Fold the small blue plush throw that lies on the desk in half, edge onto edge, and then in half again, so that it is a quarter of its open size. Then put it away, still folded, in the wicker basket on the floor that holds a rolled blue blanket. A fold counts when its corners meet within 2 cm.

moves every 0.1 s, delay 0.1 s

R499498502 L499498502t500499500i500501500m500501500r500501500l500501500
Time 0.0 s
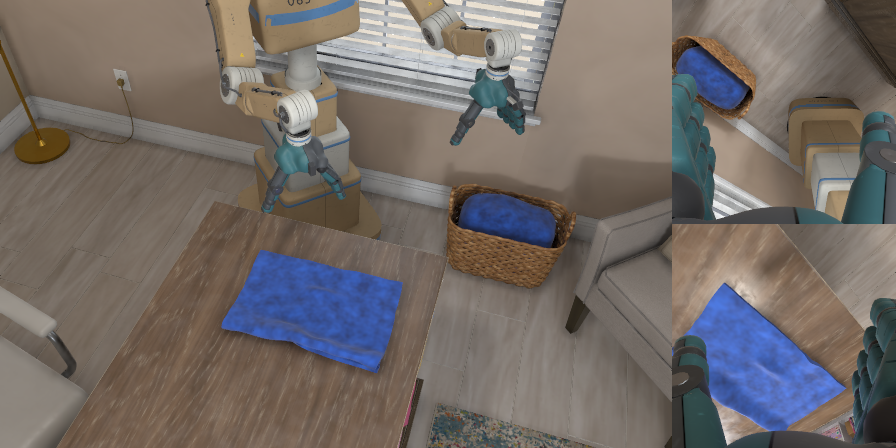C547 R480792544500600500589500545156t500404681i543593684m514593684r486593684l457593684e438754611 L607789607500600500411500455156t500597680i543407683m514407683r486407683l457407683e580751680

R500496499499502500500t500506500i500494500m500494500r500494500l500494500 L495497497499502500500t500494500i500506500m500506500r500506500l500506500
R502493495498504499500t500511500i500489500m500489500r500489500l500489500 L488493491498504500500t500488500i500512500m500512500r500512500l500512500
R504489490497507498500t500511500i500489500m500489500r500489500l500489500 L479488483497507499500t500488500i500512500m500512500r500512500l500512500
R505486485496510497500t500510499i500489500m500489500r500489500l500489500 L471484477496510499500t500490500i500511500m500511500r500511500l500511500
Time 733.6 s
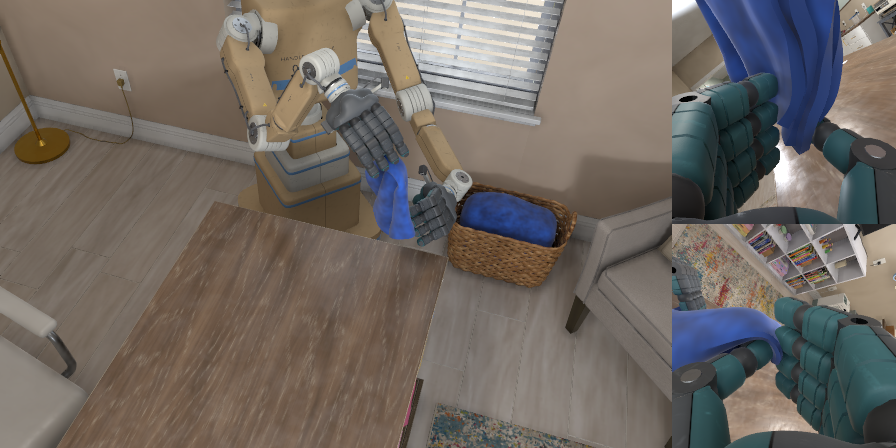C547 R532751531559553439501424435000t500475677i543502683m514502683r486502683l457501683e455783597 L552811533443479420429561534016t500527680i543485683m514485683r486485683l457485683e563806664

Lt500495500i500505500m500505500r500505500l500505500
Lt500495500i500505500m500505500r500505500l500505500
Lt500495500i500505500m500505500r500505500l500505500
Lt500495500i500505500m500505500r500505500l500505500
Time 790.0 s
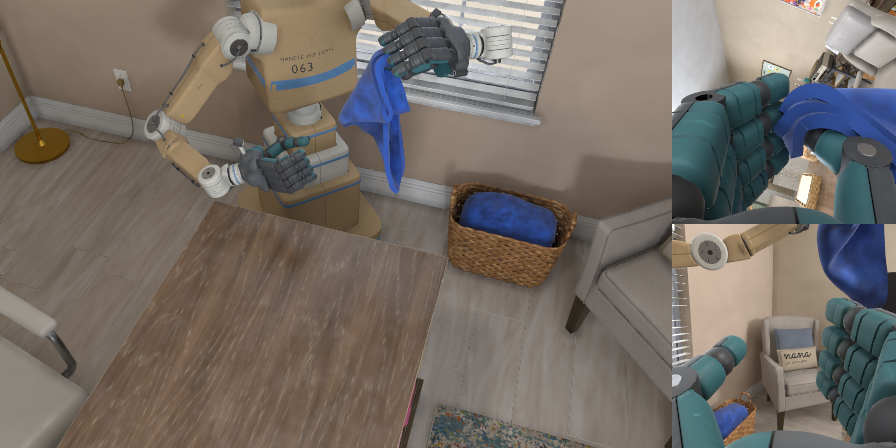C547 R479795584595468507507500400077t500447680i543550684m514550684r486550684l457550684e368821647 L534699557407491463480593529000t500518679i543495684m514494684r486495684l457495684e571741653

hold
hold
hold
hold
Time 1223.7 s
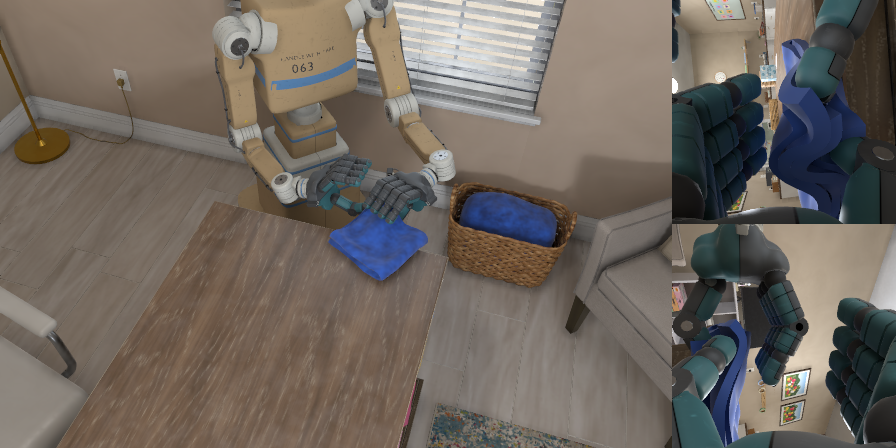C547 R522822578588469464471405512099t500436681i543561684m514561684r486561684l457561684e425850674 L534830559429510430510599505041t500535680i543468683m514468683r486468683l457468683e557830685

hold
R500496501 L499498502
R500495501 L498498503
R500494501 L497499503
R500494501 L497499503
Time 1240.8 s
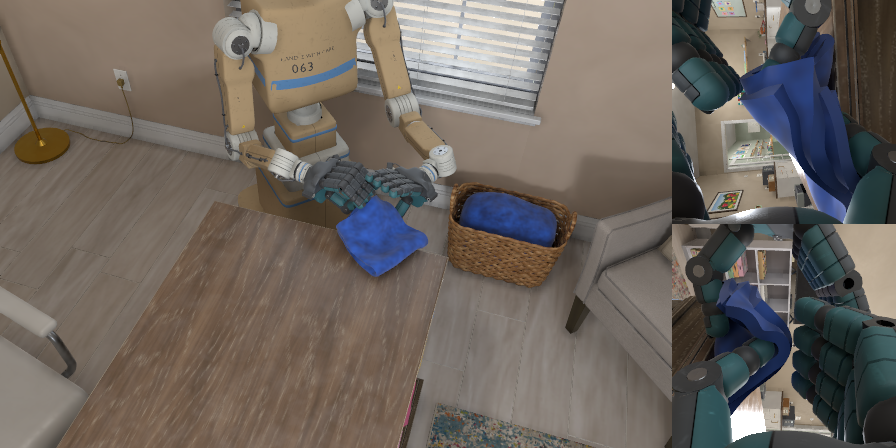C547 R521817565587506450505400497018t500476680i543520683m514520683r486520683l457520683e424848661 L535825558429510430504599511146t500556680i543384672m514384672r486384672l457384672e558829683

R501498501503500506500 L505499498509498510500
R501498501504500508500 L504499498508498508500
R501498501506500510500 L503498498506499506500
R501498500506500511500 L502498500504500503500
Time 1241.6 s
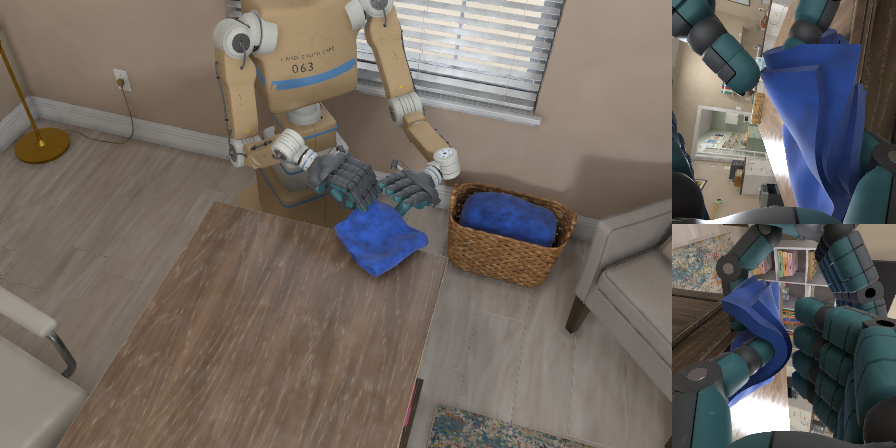C547 R523818564580538453533408481018t500476680i543520683m514520683r486520683l457520683e430843647 L537825556429510430490597524146t500556680i543384672m514384672r486384672l457384672e559827682

R502499500506500511500
R502499500507500511500
R502499501506500511500
R501499501504500507500
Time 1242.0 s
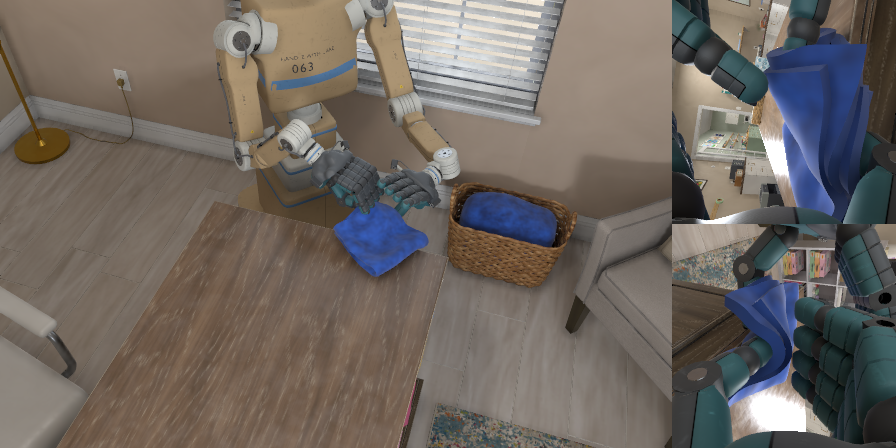C547 R523819564572555458547416473018t500476680i543520683m514520683r486520683l457520683e436838638 L537825556429510430490597524146t500556680i543384672m514384672r486384672l457384672e559827682

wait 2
L499498501
hold
Rt500504500i500496500m500496500r500496500l500496500
R499499501t500505500i500495500m500495500r500495500l500495500
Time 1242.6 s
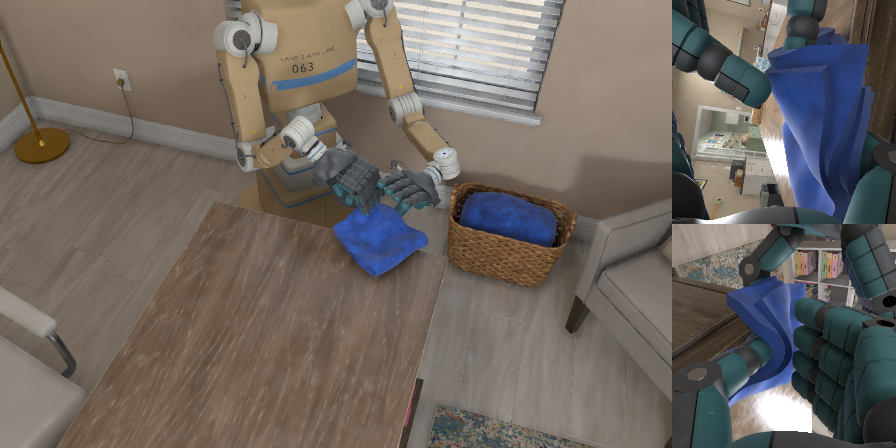C547 R523819564571557459549418471018t500476680i543520683m514520683r486520683l457520683e437838637 L537825556429510430490597524146t500556680i543384672m514384672r486384672l457384672e559827682

R498500502t500505500i500495500m500495500r500495500l500495500
R498501502t500505500i500495500m500495500r500495500l500495500
R499501502t500505500i500495500m500495500r500495500l500495500
R499501502t500505500i500495500m500495500r500495500l500495500
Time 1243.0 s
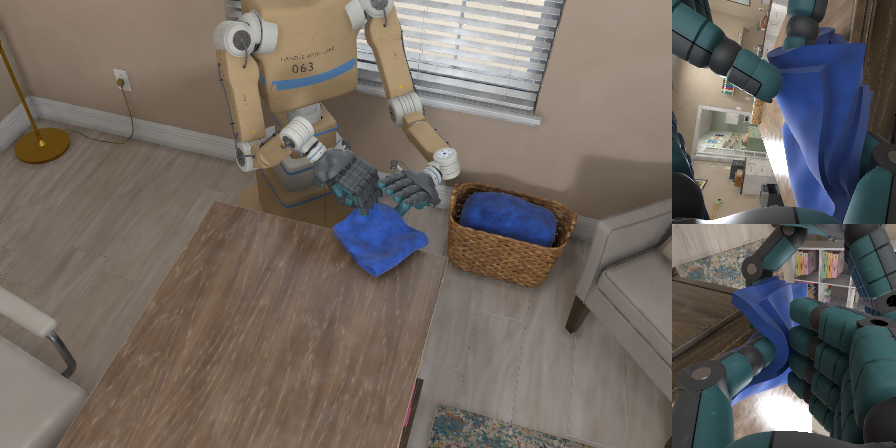C547 R523820564571557459549418471007t500481680i543514683m514514683r486514683l457514683e436838638 L537825556429510430490597524146t500556680i543384672m514384672r486384672l457384672e559827682

R499500502t500505500i500495500m500495500r500495500l500495500
R498500502t500506500i500495500m500495500r500495500l500495500
R498500502t500501500i500494500m500494500r500494500l500494500
R499500502t500501499i500494499m500494499r500494499l500494499
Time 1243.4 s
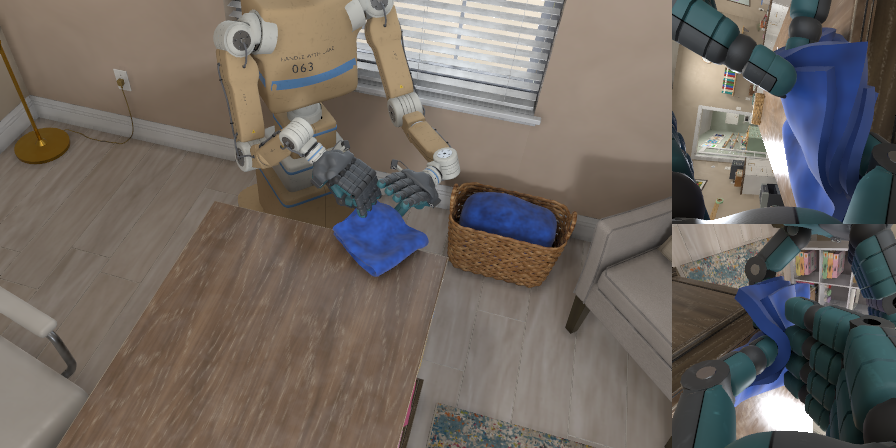C547 R522821565571557459549418471002t500483682i543511684m514511684r486511684l457511684e436839638 L537825556429510430490597524146t500556680i543384672m514384672r486384672l457384672e559827682

Rt500505498i500498499m500497499r500497499l500498499
R500499501t500511496i500496498m500496498r500496498l500496498
Rt500516494i500495497m500495497r500495497l500495497
Rt500519493i500493497m500493497r500493497l500493497
hold
Rt500517493
hold
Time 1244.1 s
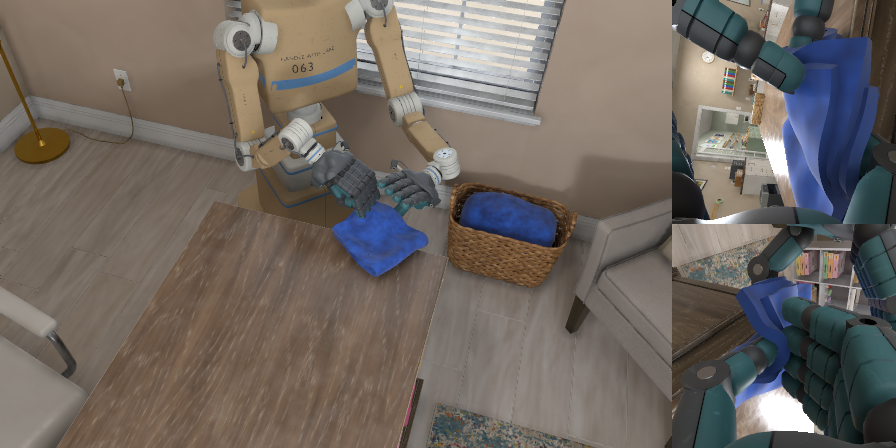C547 R522822565571557459549418471000t500483681i543509684m514509684r486509684l457509684e435839639 L537825556429510430490597524146t500556680i543384672m514384672r486384672l457384672e559827682

R500497501498500498500 L501498501502500502500
R501492500495500493500 L502499500507499507500
R502489499493500488500 L503500498511498511500
R502487499492500486500 L504502497513498513500
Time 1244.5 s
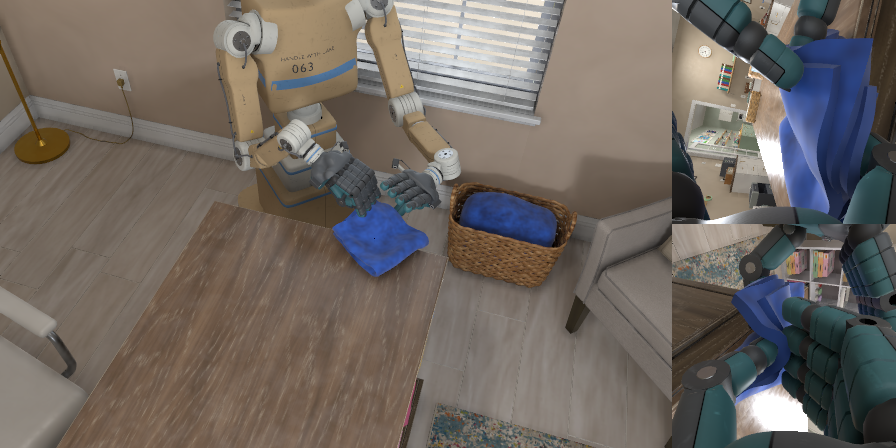C547 R523819564576547456541412477000t500483681i543509684m514509684r486509684l457509684e433841642 L537825555429510430481592533146t500556680i543384672m514384672r486384672l457384672e560826681

R502486498492499485500 L504502498513498513500
R505485496492499485500 L504502498512498513500
R506485494491500485500 L504503498512498512500
R507484494491500484500 L504504499512498512500
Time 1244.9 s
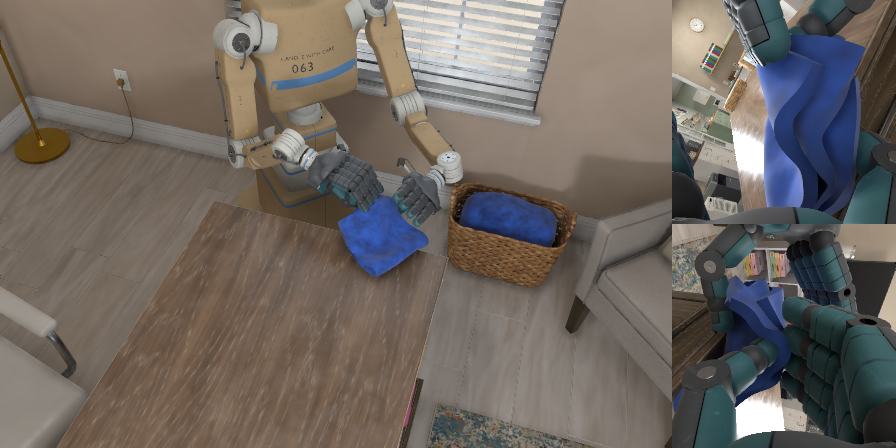C547 R525813562584524452521403488000t500484681i543509684m514509684r486509684l457509684e428844648 L539828554429510430463578550146t500556680i543384672m514384672r486384672l457384672e561824679

R507485494492500485500 L503502500510498511500
R509488491493501488500 L501500500505499506500
R511490490494500491500 L500498501
R513491489495500492500
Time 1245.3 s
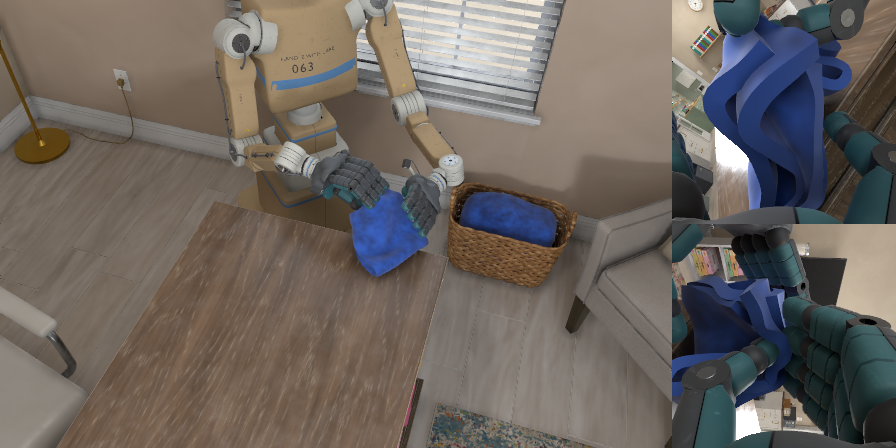C547 R529808557587503450503400499000t500484681i543509684m514509684r486509684l457509684e429844650 L540829553429510430454569556146t500556680i543384672m514384672r486384672l457384672e562824679

R513492489496500493500
R512496490498500496500
R511500491499500498500
R511501491
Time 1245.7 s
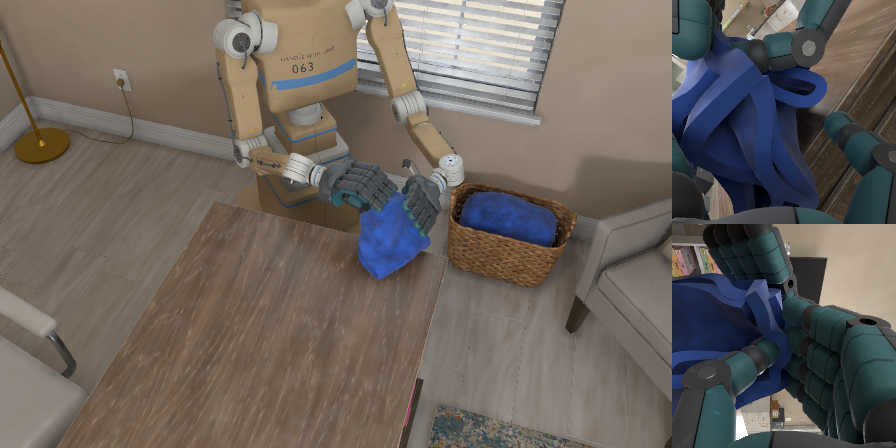C547 R534807552587495451496400502000t500484681i543509684m514509684r486509684l457509684e434843647 L540829553429510430454569556146t500556680i543384672m514384672r486384672l457384672e562824679

R509501492499501499500
hold
hold
R500498502500500500500
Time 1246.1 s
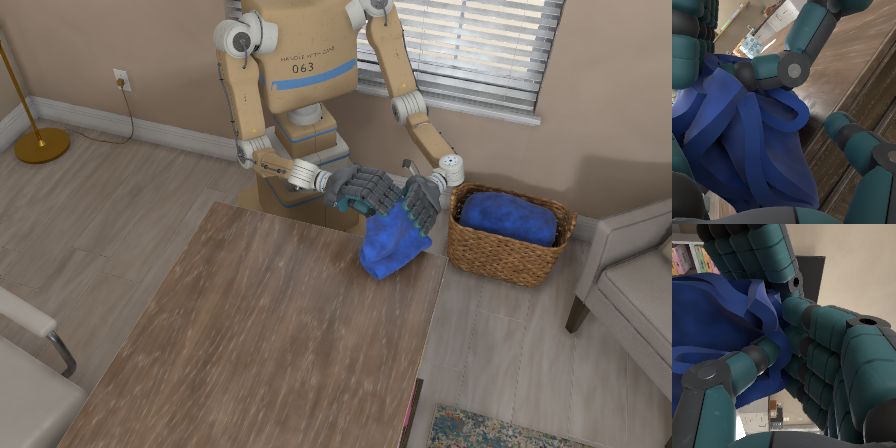C547 R536808550586494450495400503000t500484681i543509684m514509684r486509684l457509684e436842646 L540829553429510430454569556146t500556680i543384672m514384671r486384671l457384672e562824679

R500498501
hold
hold
hold
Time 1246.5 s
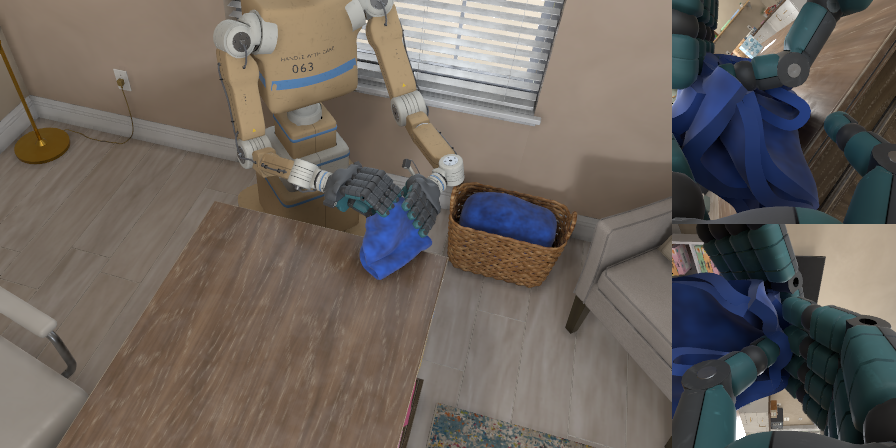C547 R536808550586494450495400503000t500484681i543509684m514509684r486509684l457509684e436842646 L540829553429510430454569556146t500556680i543384671m514384671r486384672l457384672e562824679

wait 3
R494499507500500501500 L502498502500500499500
R489501512501500502500 L504497503499500498500
R487501515502500503500 L504496504498500498500
R487502514502500504500 L504497504498500498500
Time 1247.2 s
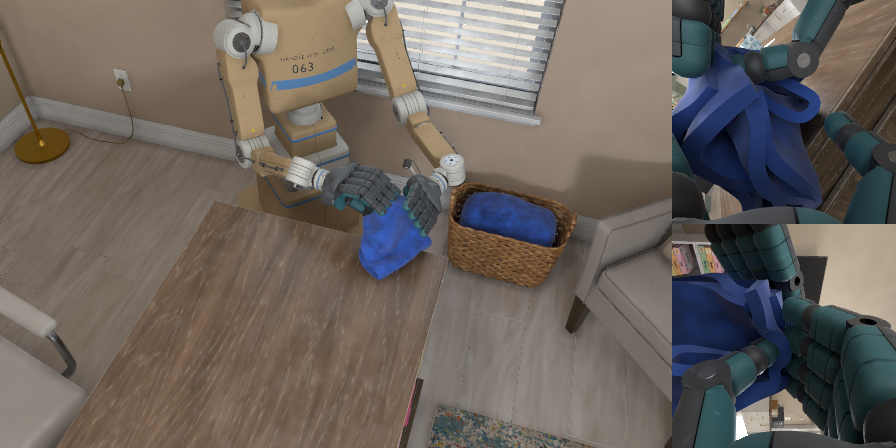C547 R533808553586497450497400502000t500484681i543509684m514509684r486509684l457509684e433844649 L541828554429510430456571555146t500556680i543384672m514384672r486384672l457384672e562824679

R488504513503500506500 L502497504497500497500
R488508513505500508500 L499497503496501496500
R488508513505500509500 L497497503495501496500
R488509512506499510500 L497496503495501496500
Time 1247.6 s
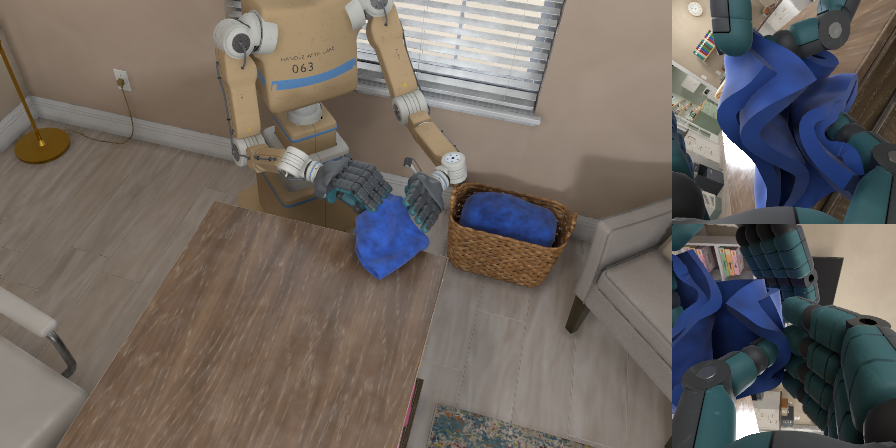C547 R528812559586508450507400496000t500484681i543509684m514509684r486509684l457509684e429845652 L542828554429510430460575552146t500556680i543384671m514384672r486384671l457384672e563824680

R491509510507499512500 L497496503495501495500
R493509509507500514500 L497496503496500495500
R493509508507500514500 L499497502498500497500
R493509508508500514500 L500498502
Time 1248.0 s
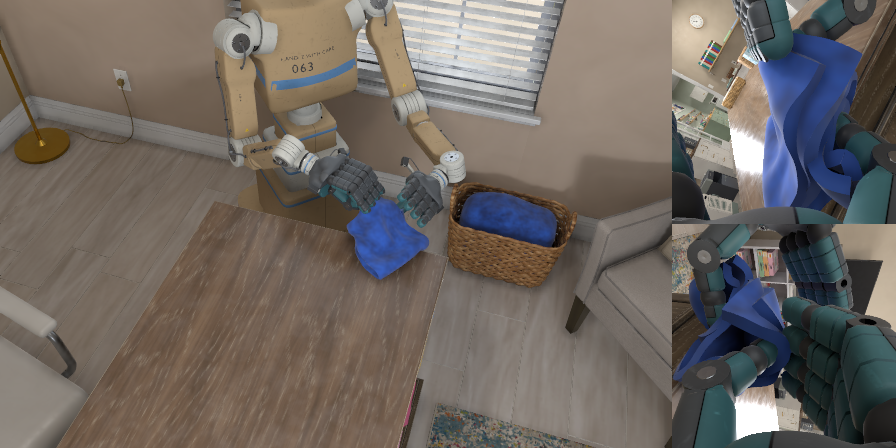C547 R524817563583529452525404486000t500484681i543509684m514509684r486509684l457509684e429844648 L541827555430510430465581547146t500556680i543384672m514384672r486384672l457384672e562825681

R496506505507500512500
R499504503505500509500
R499503503504500508500
R499502503504500508500
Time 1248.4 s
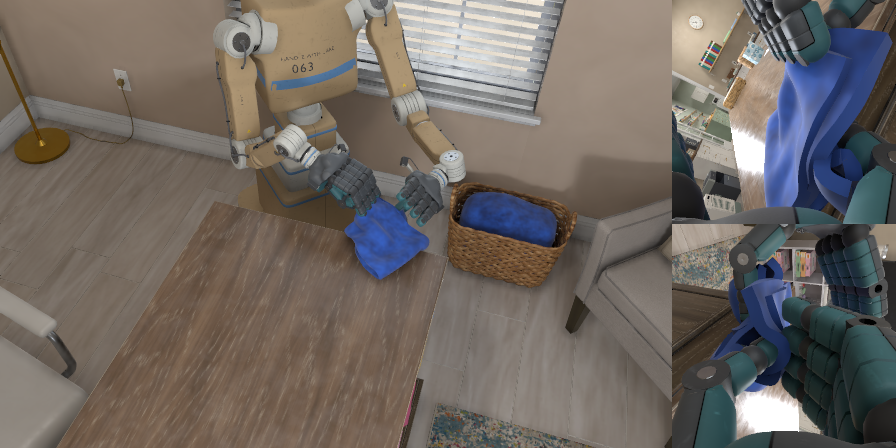C547 R522821564577546455540411477000t500484681i543508684m514508684r486508684l457508684e432842643 L541827555429511430466581547146t500556680i543384671m514384671r486384671l457384671e562825681

R499501503504500507500
R499502502504500507500
R500501502503500505500
hold
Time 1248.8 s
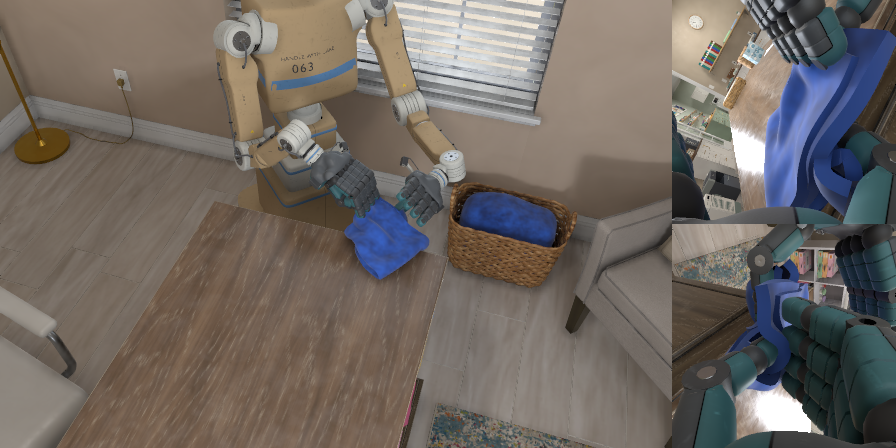C547 R522822565572556458549417472000t500484681i543508684m514508684r486508684l457508684e435839640 L541827555429511430466581547146t500556680i543384671m514384671r486384671l457384671e562825681

hold
hold
R500493499496500494500
R502488498493500488500
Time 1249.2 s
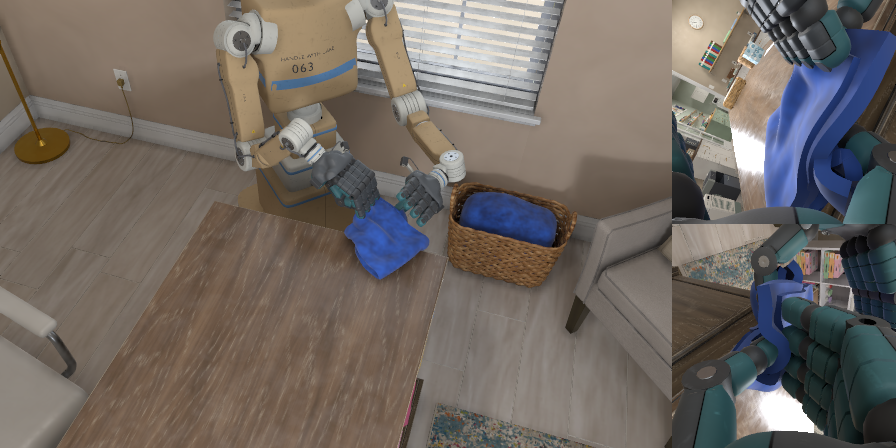C547 R522822565572556458549417472000t500484681i543508684m514508684r486508684l457508684e434840641 L541827555429511430466581547146t500556680i543384671m514384671r486384671l457384671e562825681

R502486498492500486500
R503485498492499486500
R504484496492499486500
R506484494492500486500
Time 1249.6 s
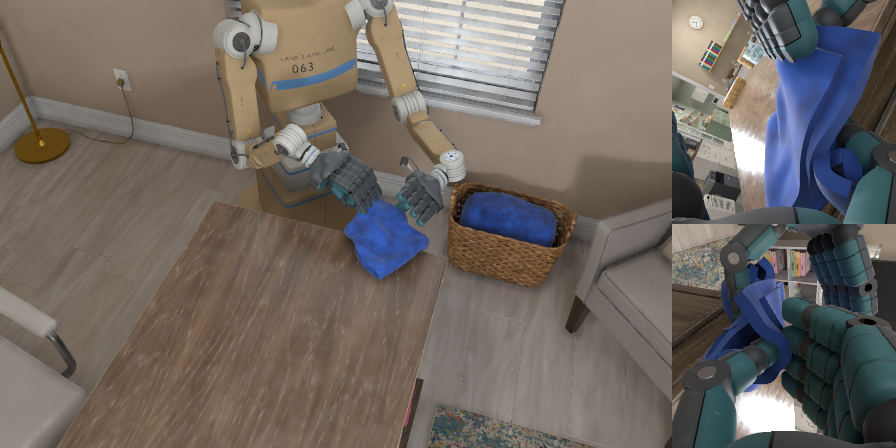C547 R523816563581535454531406483000t500484681i543508684m514508684r486508684l457508684e429843646 L541827555429511430466581547146t500556680i543384671m514384671r486384671l457384671e562825681

R507484494493500486500
R507485494493500487500
R508486493494500489500
R510488492495500492500
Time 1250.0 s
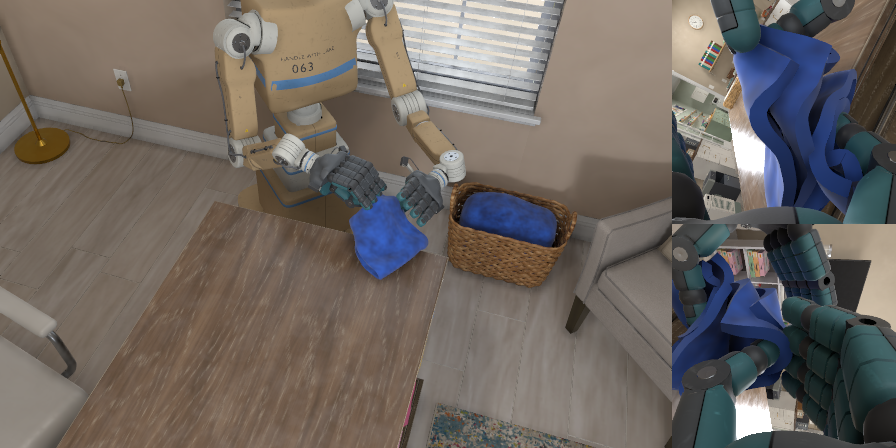C547 R526810560586514451512401493000t500484681i543509684m514509684r486509684l457509684e428844649 L541827555429511430466581547146t500556680i543384671m514384671r486384671l457384671e562825681

R511489491496500494500
R509490492497501494500
R505493496
R502496500499500499500
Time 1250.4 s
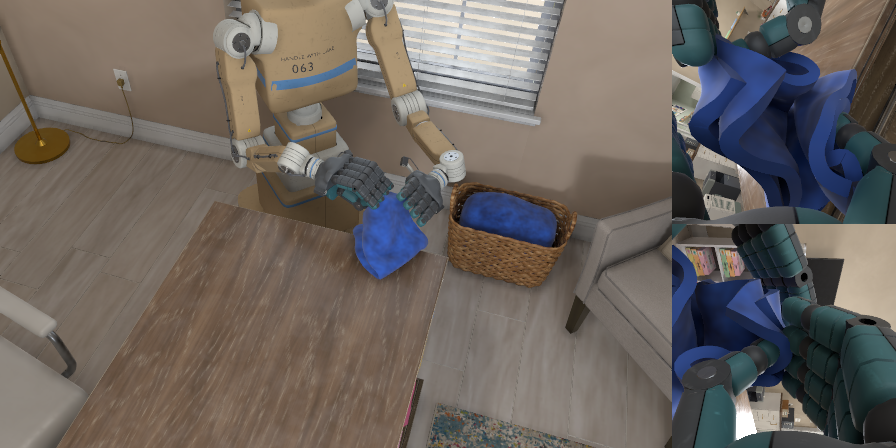C547 R530806556586503450503400498000t500485681i543509684m514509684r486509684l457509684e431843647 L541827555429511430466581547146t500556680i543384671m514384671r486384671l457384671e562825681

R500497501
hold
hold
hold
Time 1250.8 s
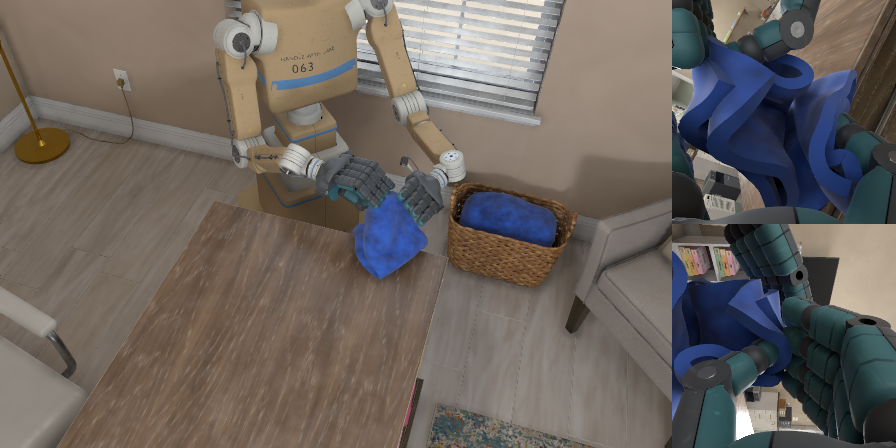C547 R531805555587503450503400499000t500485681i543509684m514509684r486509684l457509684e431843647 L541827555429511430466581547146t500556680i543384671m514384671r486384671l457384671e562825681

hold
hold
R499493495502501504500 L501500500505499505500
R498487487505503509500 L503502498510498511500
R497484483506504511500 L504504498511498512500
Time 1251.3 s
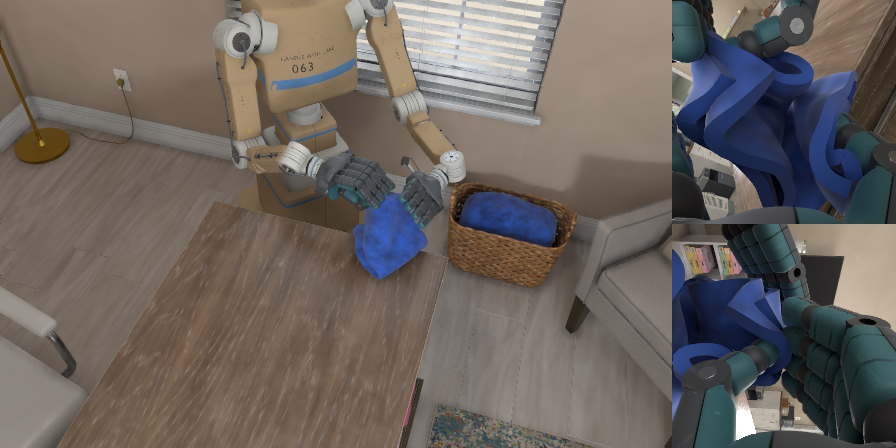C547 R530803553585510449509401495000t500484681i543509684m514509684r486509684l457509684e432841641 L542828555430510430459575552146t500556680i543384671m514384671r486384671l457384671e562825680

R497486482507504511500 L503504499511499511500
R501486477508506512500 L501501501507499507500
R504485470508508513500 L500498501
R506485467508508512500
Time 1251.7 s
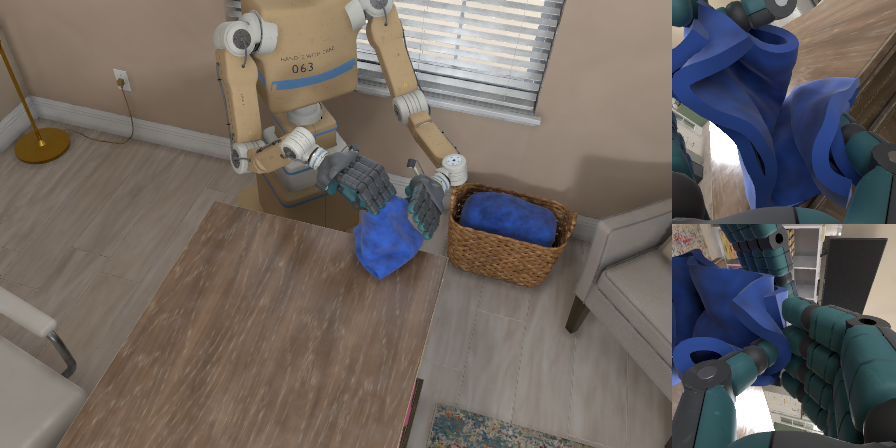C547 R531798541577531445525405482000t500484681i543509684m514509684r486509684l457508684e437830625 L543830554429510430451564559146t500556680i543384671m514384671r486384671l457384671e563824679

R506486467508509511500
R509489466508510510500
R512493464507510508500
R513495462506510507500
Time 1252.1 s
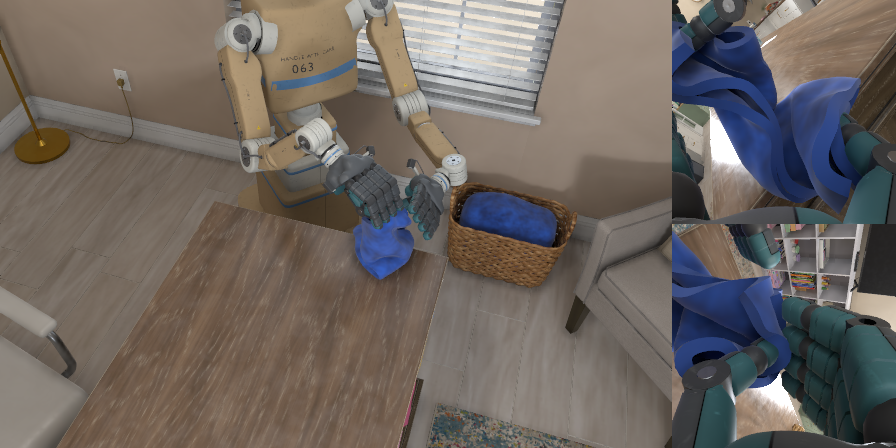C547 R534795525564549440535413466000t500484681i543508684m514508684r486508684l457508684e448814611 L543829554430510430451564559146t500556680i543384671m514384671r486384671l457384671e563824680

R512496463505511506500
R509498471504510505500
R506500479502508503500
R504501482501507502500
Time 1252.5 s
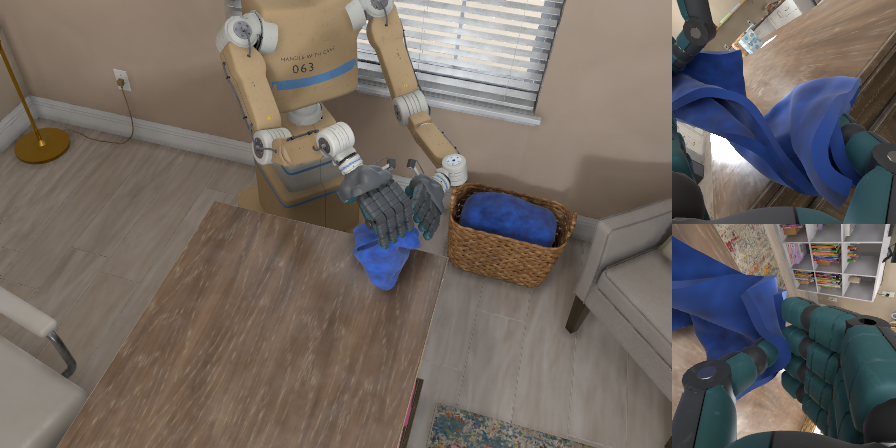C547 R538795511551558436536418455000t500484681i543508684m514508684r486508684l457508684e457800606 L543830554430510430451564559146t500556680i543384671m514384671r486384671l457384671e563824680

R503501481501507502500
R504501481502507501500
R504501483502506501500
R502501490
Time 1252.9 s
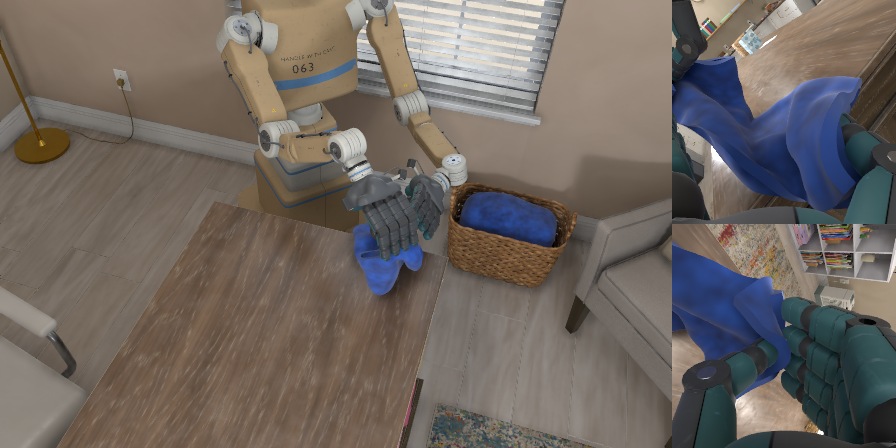C547 R539796502543561434533421448000t500484681i543508684m514508684r486508684l457508684e463791603 L543830554430510430451564559146t500556680i543384671m514384671r486384671l457384671e563824680

hold
R499499502499501500500
hold
hold
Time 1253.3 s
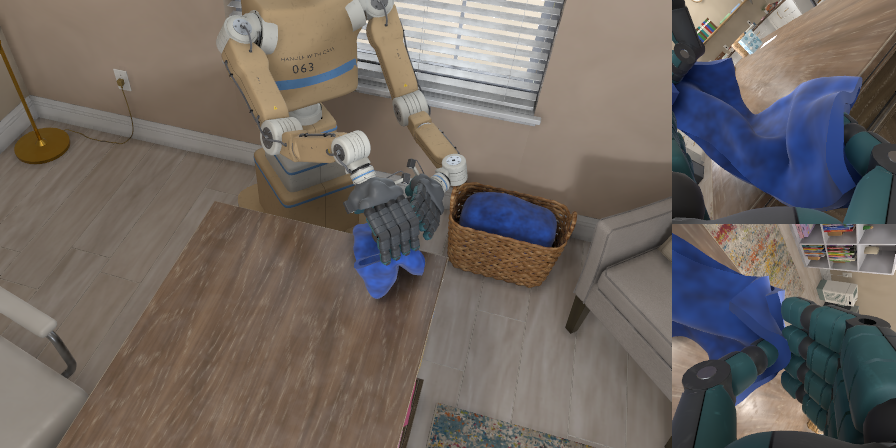C547 R539796501542561433532421448000t500484681i543508684m514508684r486508684l457508684e463790603 L543829554429510430451564559146t500556680i543384671m514384671r486384671l457384671e563824680

hold
hold
R499499502
R499499503
hold
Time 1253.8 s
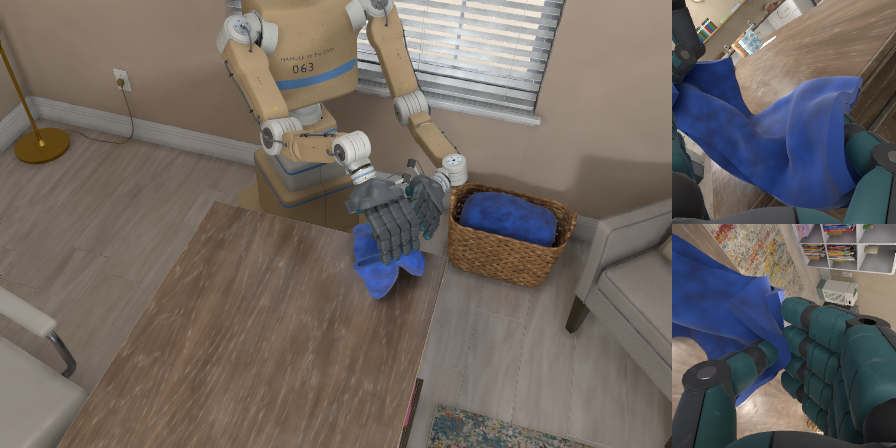C547 R539797501542561433532421448000t500484681i543508684m514508684r486508684l457508684e463791603 L543829554429510430451564559146t500556680i543384671m514384671r486384671l457384671e563824680

hold
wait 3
R499498501 L498498503
R499499497 L496499505498501498500
R499499494499501499500 L493501508496502496500
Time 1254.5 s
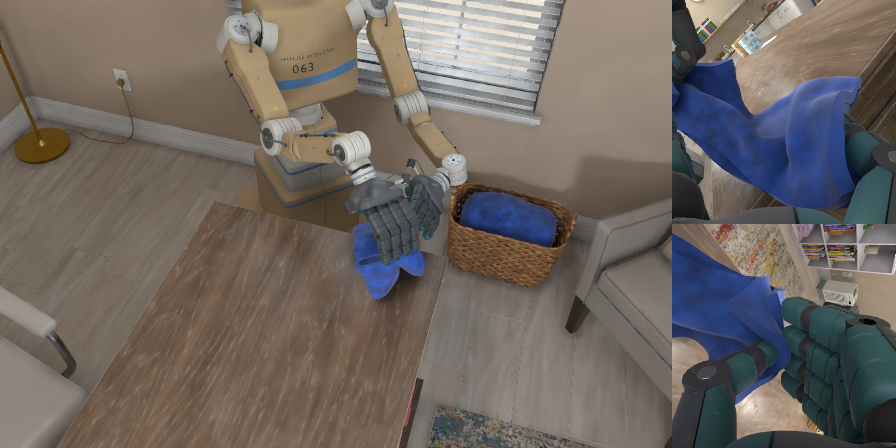C547 R539797500542561433532421448000t500484681i543508684m514508684r486508684l457508684e463790603 L542830554429510430452565559146t500556680i543384671m514384671r486384671l457384671e563825680

R499499493498502499500 L492502510495502495500
R499498492498502499500 L492502510495502495500
R499498493498502499500 L492502509493503494500
R499498492498502499500 L493505510492504493500
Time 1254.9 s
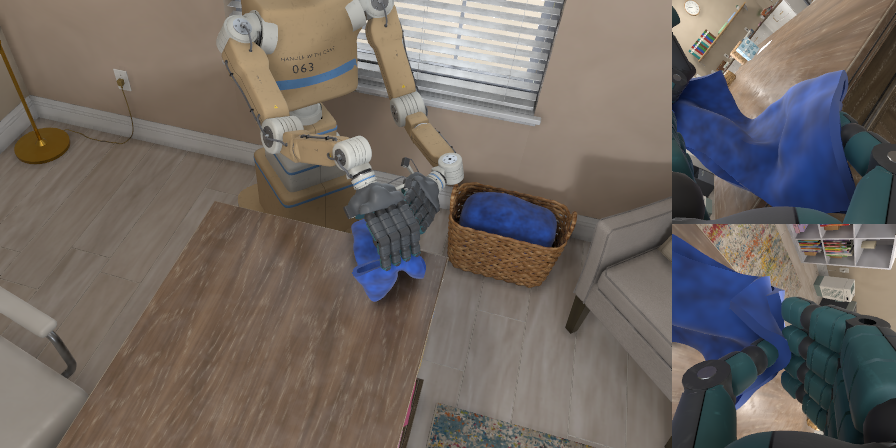C547 R539797496541559430529419449000t500484681i543508684m514508684r486508684l457508684e464789603 L539831558428510432459574554146t500556680i543384671m514384671r486384671l457384671e561827683

R499499493498502499500 L493505510491505492500
R499498493498502499500 L493504510491505492500
R499499493498502499500 L494505510491504492500
R499499493498502499500 L494505510492504493500
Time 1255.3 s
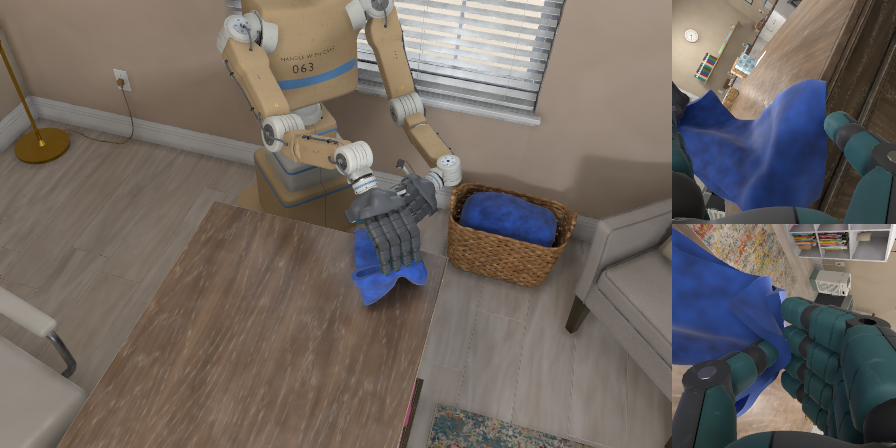C547 R539798492539556428527417450000t500484681i543508684m514508684r486508684l457508684e465786602 L537835562425510435473585545146t500556680i543384671m514384671r486384671l457384671e560829685

R499498497 L496502507495503496500
hold
hold
L499498501
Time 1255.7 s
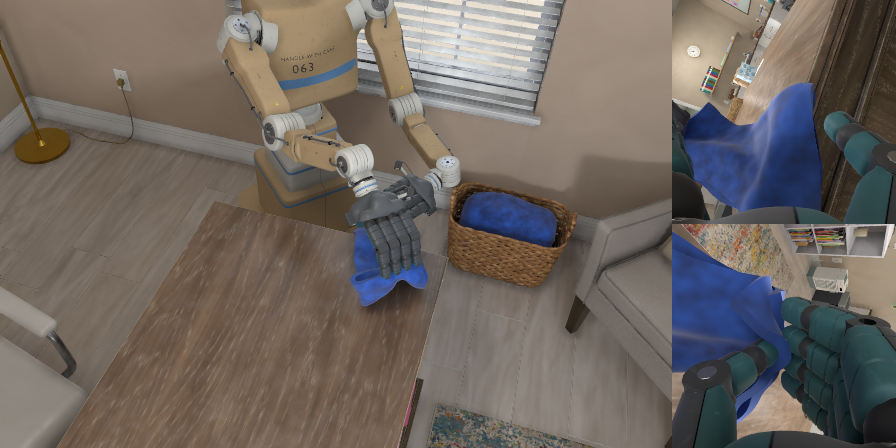C547 R539798490539555427526417451000t500484681i543508684m514508684r486508684l457508684e465786602 L536836563424510436477588541146t500556680i543384671m514384671r486384671l457384671e560829685

hold
R499498502
hold
hold
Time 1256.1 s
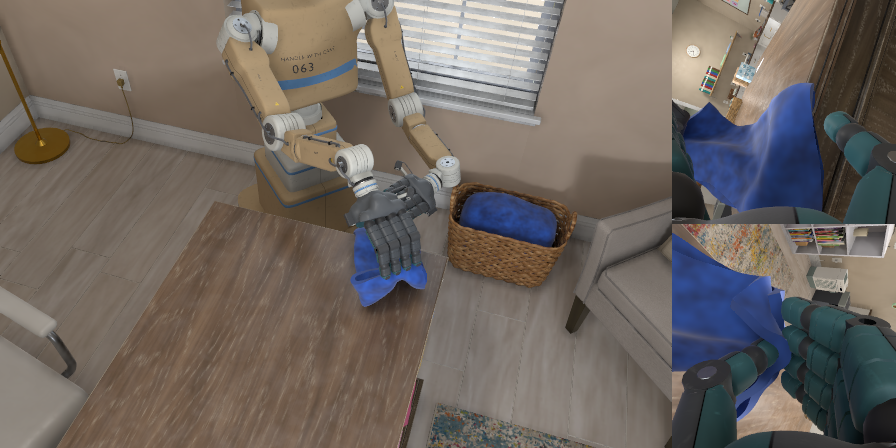C547 R539798490539555427526417451000t500484681i543508684m514508684r486508684l457508684e465786602 L536836563423510436477588542146t500556680i543384671m514384671r486384671l457384671e560829685

hold
hold
hold
hold
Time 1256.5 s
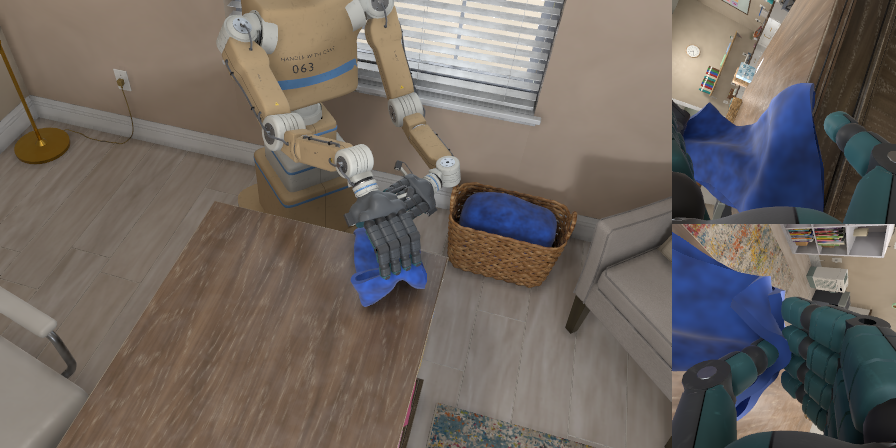C547 R539798490539555427526417451000t500484681i543508684m514508684r486508684l457508684e465786602 L536836563423510436477588542146t500556680i543384671m514384671r486384671l457384671e560829685

R498497500499500499500 L507501502497499496500
R498496497 L516505503495498492500
R498496495498501499500 L519507504494498492500
R499495495 L519506503493497492500
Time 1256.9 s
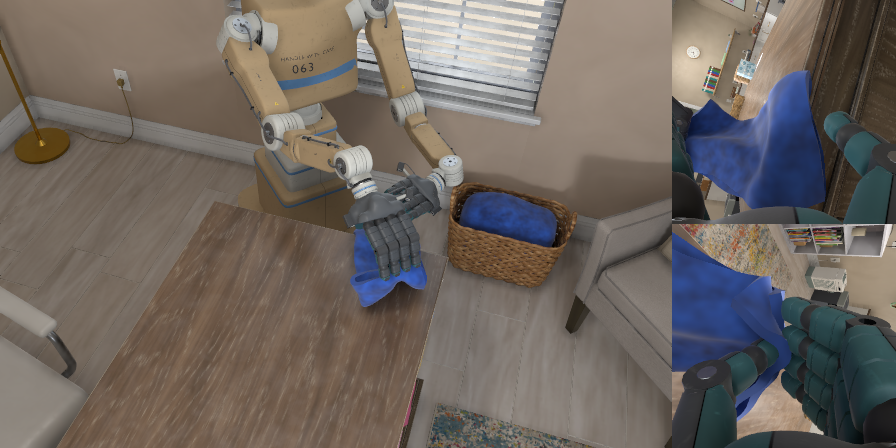C547 R539797488539554425525416452000t500485681i543508684m514508684r486508684l457508684e465785602 L541838564426512434484592535146t500556680i543384671m514384671r486384671l457384671e562829686

R498496496498500499500 L518506503494497491500
R497495496498500499500 L518507504494498491500
R497496497498501499500 L517507503494498492500
R498495497498501499500 L517508503494498492500
